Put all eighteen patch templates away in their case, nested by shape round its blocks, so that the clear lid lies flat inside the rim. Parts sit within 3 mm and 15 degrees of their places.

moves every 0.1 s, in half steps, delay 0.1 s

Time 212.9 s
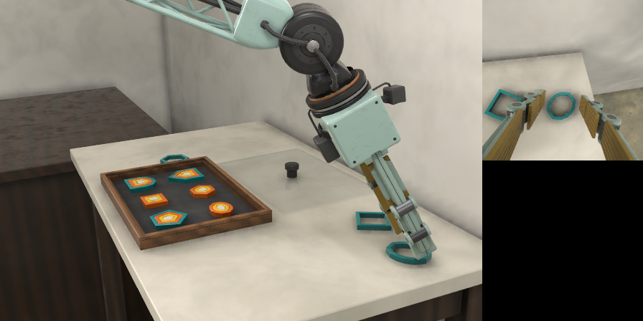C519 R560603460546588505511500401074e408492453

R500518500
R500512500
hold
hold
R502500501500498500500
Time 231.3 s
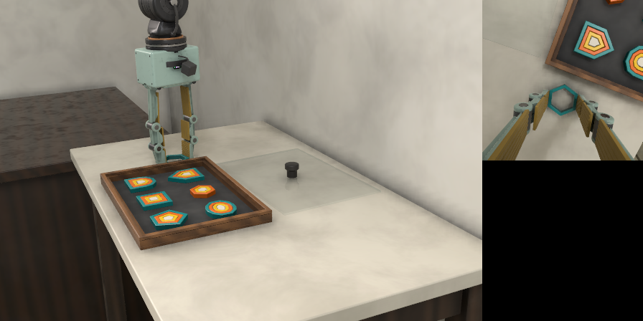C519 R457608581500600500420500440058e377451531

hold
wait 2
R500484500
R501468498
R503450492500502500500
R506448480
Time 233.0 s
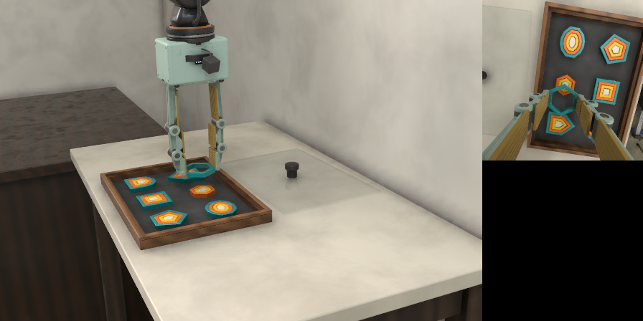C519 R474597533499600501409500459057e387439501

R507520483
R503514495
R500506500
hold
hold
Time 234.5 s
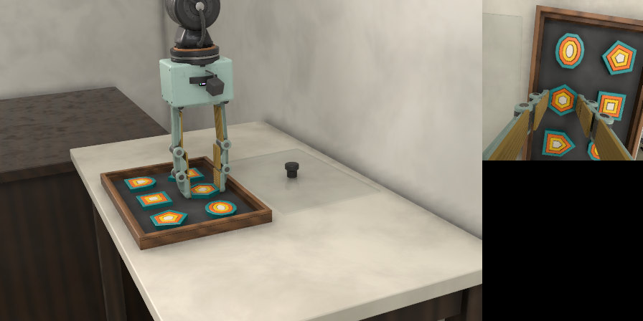C519 R476606527500600500408500461057e391445498

hold
hold
R500500500500500500515
R500500500500500500507
hold
hold
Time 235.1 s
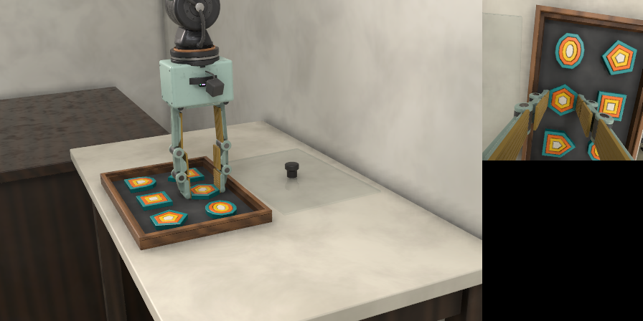C519 R476606527500600500408500461060e391445498

R500498500
R500486500
R502472501
R508456503501496498500
R516452508499488497489
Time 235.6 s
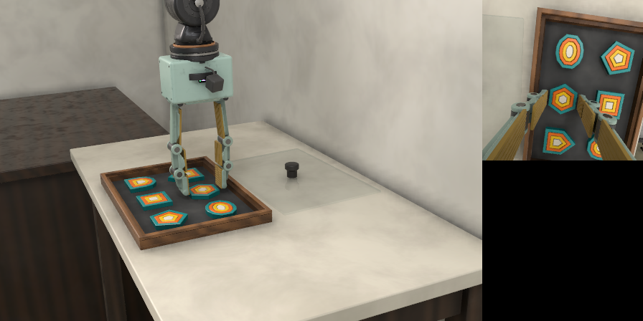C519 R476603527500600500408500461065e390443498

R542460520497470493500
R571474537497452491480
R592492549493438488500
R605502555492430483492
R611506557492428480500
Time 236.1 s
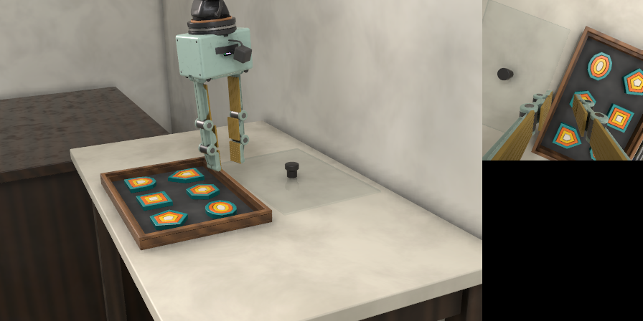C519 R490594534506600499426504433045e391447501

R612508555489428481500
R603510551489434481500
R586512545489446481500
R558508529494464484500
R534506518496482488500
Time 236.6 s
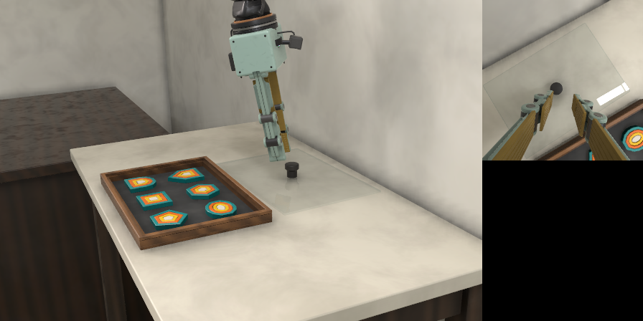C519 R517595547519598497479501402042e396479508

hold
R508504503502498494500
R503502499
hold
hold
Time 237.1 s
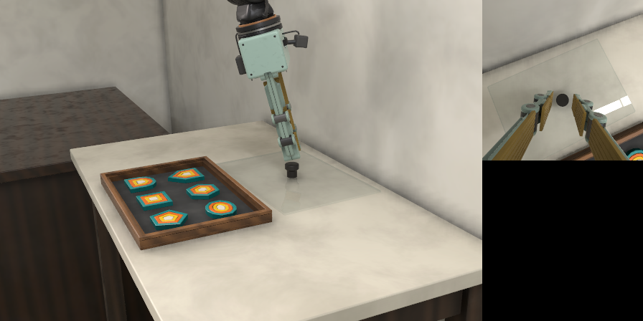C519 R521596549524597497488500401042e396482509

R501508498
R501520498
R501532498
R500534500
R500528500
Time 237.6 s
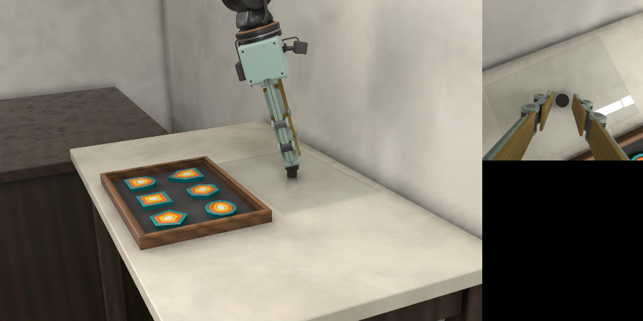C519 R521600549524597497488500401042e396484509

R500520500
R500512500
R500508500
hold
R500500500500500500476
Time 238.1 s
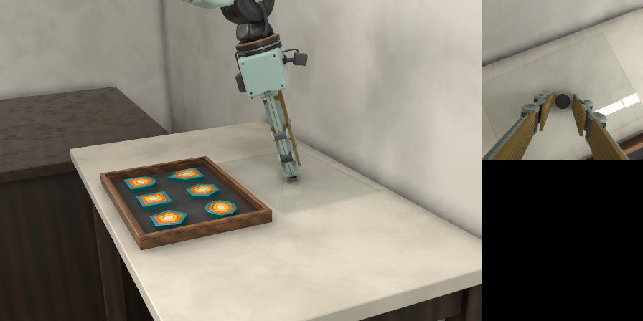C519 R521605549524597497488500401042e396488509

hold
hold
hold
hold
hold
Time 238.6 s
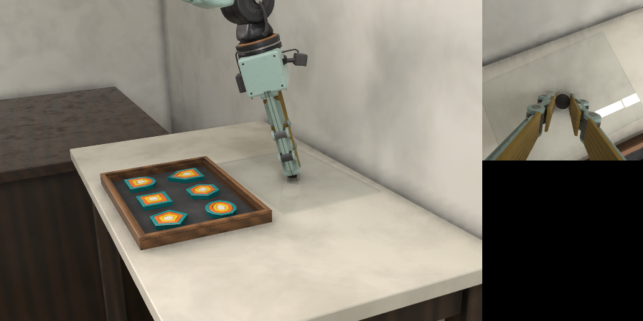C519 R521605549524597497488500401029e396488509

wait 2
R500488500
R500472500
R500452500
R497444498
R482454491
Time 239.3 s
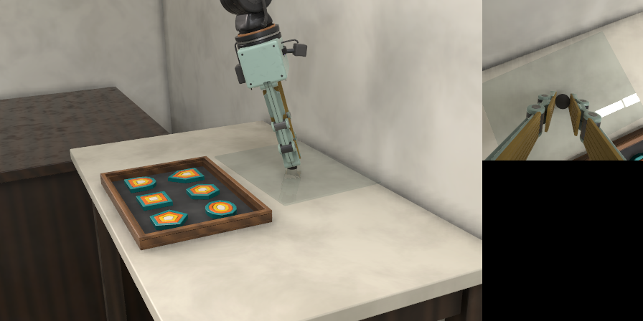C519 R521598549525597497488501401030e396483509

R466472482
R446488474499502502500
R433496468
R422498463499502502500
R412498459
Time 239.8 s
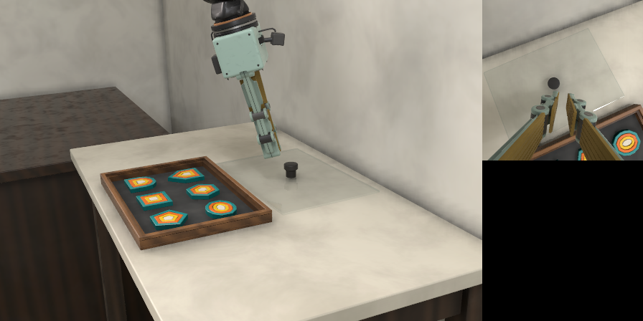C519 R509593543526597497487501401018e392458507

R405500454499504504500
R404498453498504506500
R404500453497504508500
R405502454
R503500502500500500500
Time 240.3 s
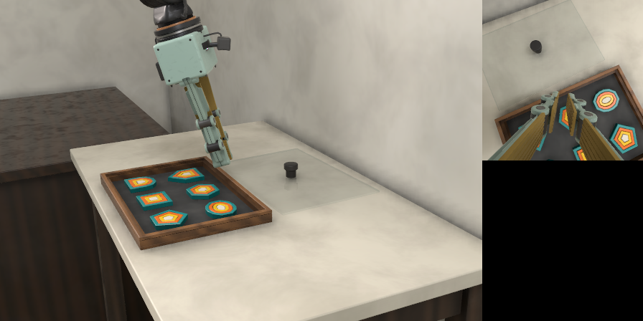C519 R485593533527596497485501401018e383431503

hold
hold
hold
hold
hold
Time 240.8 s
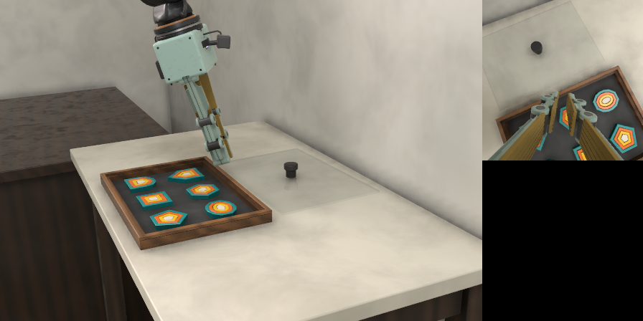C519 R486593533527596498485502401018e383431503

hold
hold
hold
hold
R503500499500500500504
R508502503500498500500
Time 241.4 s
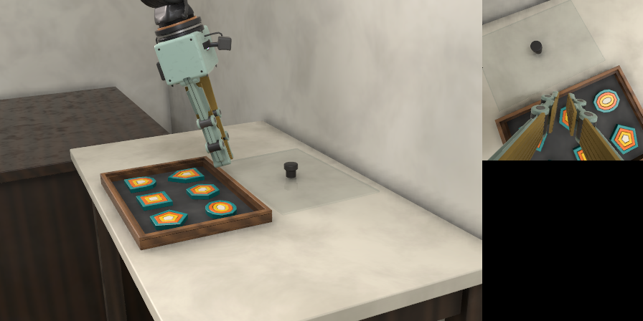C519 R486593533527596497485502401018e383431503

R518502509499494502511
R547504524499486502500
R572506536499478504510
R584508539499474504500
R582506540501474503500
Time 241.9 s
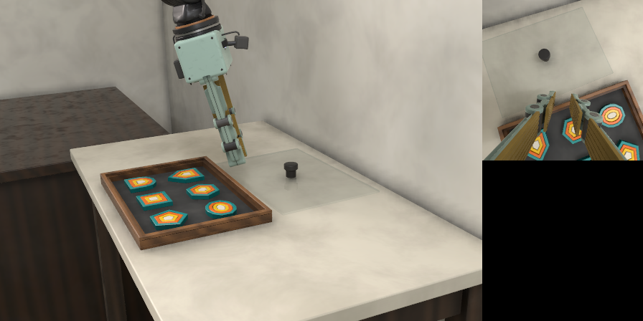C519 R495594537524597499495500400038e387441504

R578506537500476500503
R572508533501478498500
R564508530502482497500
R556506527502484497500
R542508520502488497500
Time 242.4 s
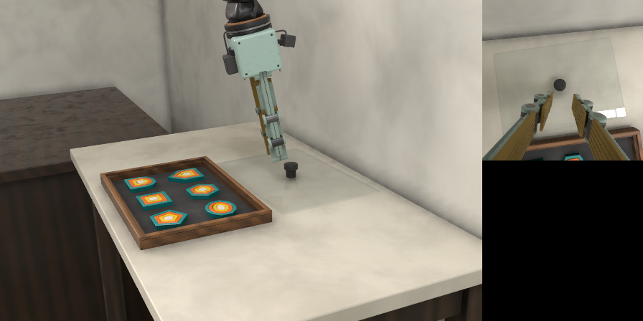C519 R513595545519598502515499401042e395469505

R526510512502492497500
R516502505
hold
R502502501
hold
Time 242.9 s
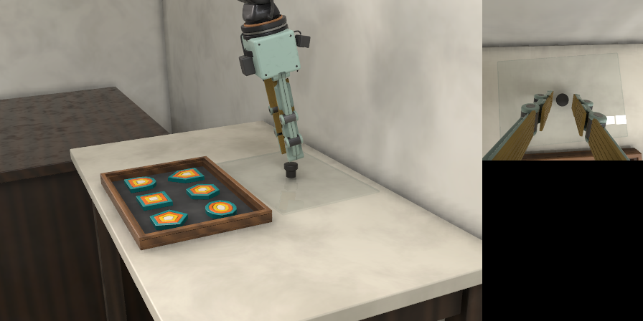C519 R521596549519598504522500403042e397484506

R500502500
R501510498
R499520497
R498532499
R500534500
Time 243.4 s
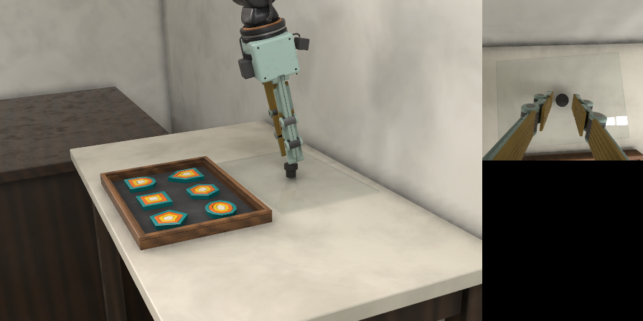C519 R521598549520598504522500403042e397484506

R502528501
R502520501
R500512500
R500508500
hold
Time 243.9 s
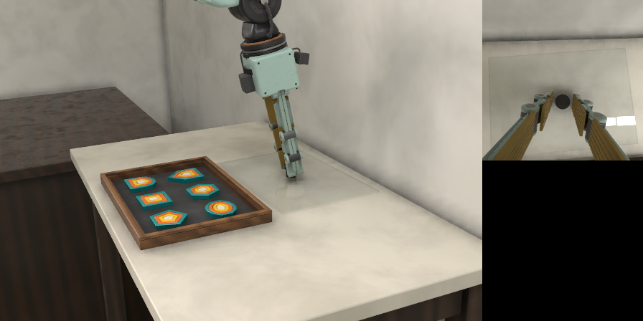C519 R521605549520598504522500403042e398489506

hold
R500500500500500500476
hold
hold
hold
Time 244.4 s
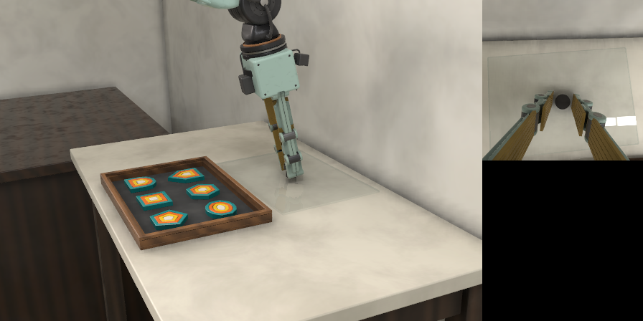C519 R521605549520598504522500403036e398489506

hold
hold
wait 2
R500486500
R500472500
R498452499
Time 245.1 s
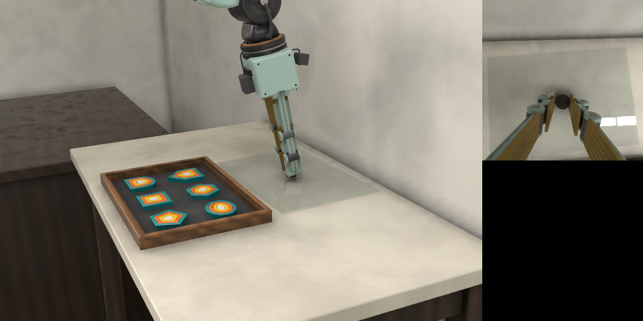C519 R521604549520598505522500403029e398488506

R495446497
R482454491
R465470484
R447486475
R434490469499502502500
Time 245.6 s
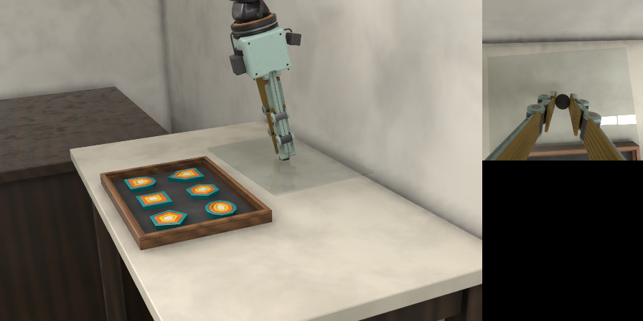C519 R516594547521598505522500403029e396470505

R426494463
R413496457498502506500
R407498453
R404496453497502508500
R404498453497504508500
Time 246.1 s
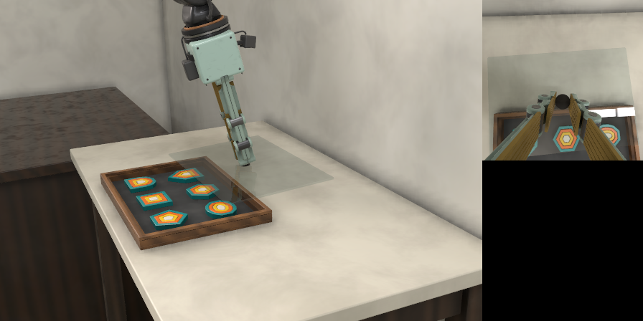C519 R494593536524597506521501402029e388440501

R404500453
R408502454497502508500
R413506457
R429510465497502508500
R452510478
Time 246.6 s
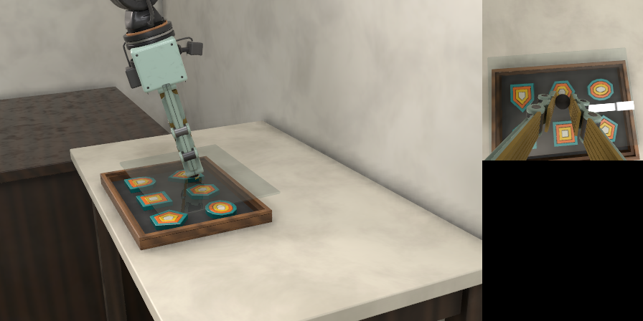C519 R469594524523597505519501402029e380421496

R474510488
R491510496
hold
R500502500
hold
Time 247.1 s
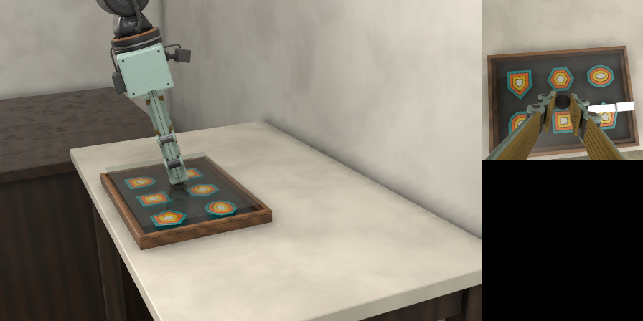C519 R464597522520598504518500402029e379420495

hold
hold
R500500500
R500502500
R500506500500502500500
R500508500
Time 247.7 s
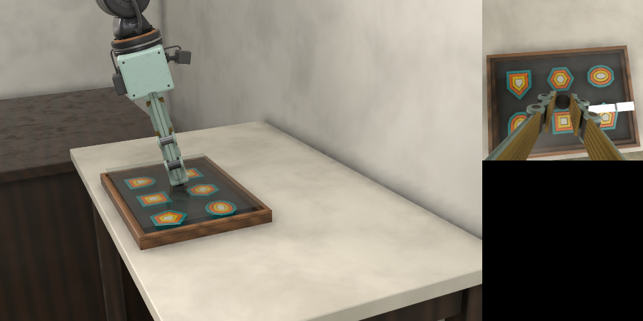C519 R464597522520598504518500402029e380420495

R500510500
R500508500
R500506500
R500506500
R500504500
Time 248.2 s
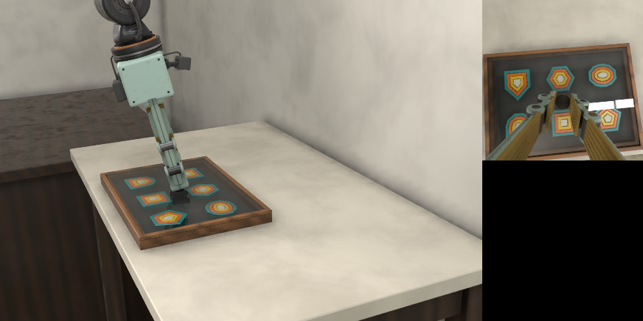C519 R464600522521598504518501402029e381422496

R500502500
hold
R500500500
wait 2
R500502500500500500514
hold
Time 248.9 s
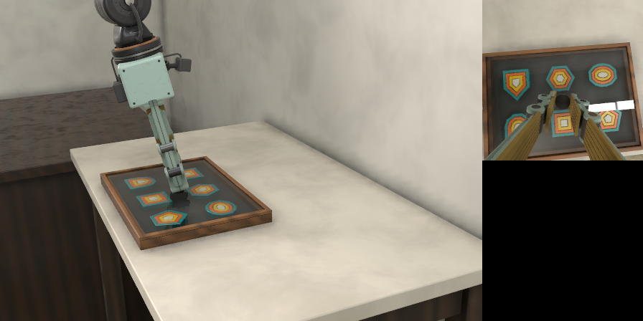C519 R464601522520598504517500402029e381423496

hold
hold
hold
hold
R500492500
R500478500
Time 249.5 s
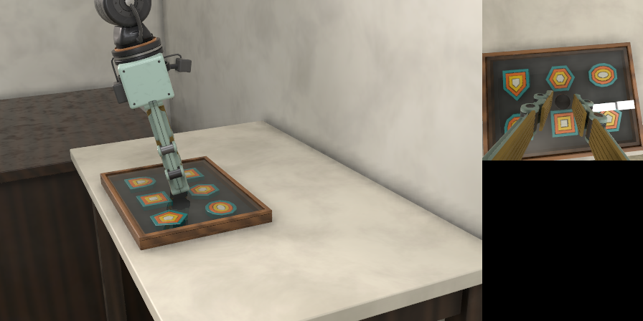C519 R464601522520598504517500402043e381423496

R500454500
R497432501
R488414497498500503530
R473404490497500508500
R452404482497500515540
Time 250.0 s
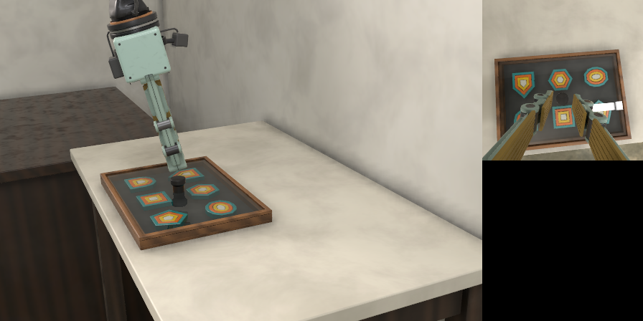C519 R463587522521598504518500402043e375412494

R428408474496500521540
R416424471496500524540
R419446473496500524540
R439470479496500521540
R466490487496500514540
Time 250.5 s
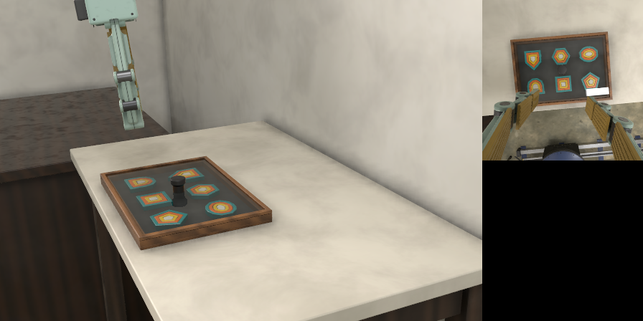C519 R445565516507600502517500402106e363394489

R484500492498500511540
hold
hold
R500500500499500502500
R500500500
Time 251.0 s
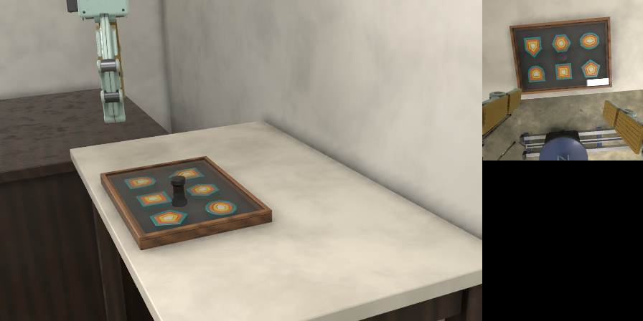C519 R440563514500600500518500402160e363394488

hold
hold
hold
hold
hold
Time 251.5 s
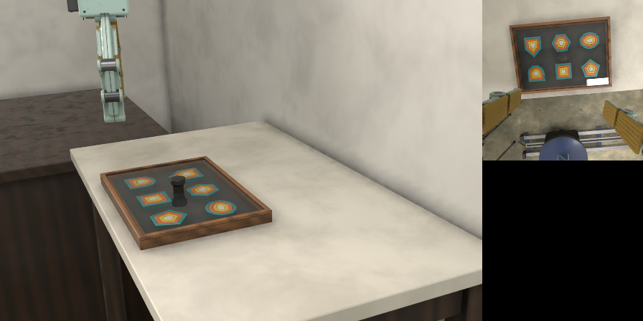C519 R440563514500600500518500402160e363394488

hold
hold
hold
hold
hold
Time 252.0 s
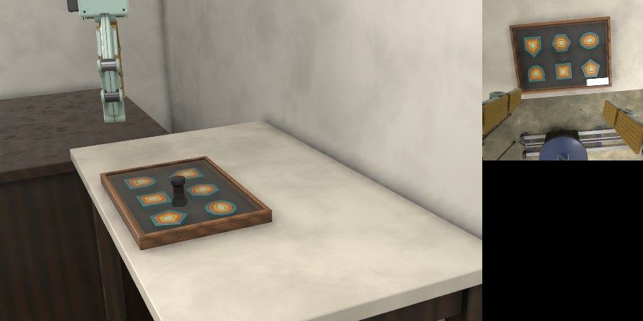C519 R440563514500600500518500402160e363394488

done
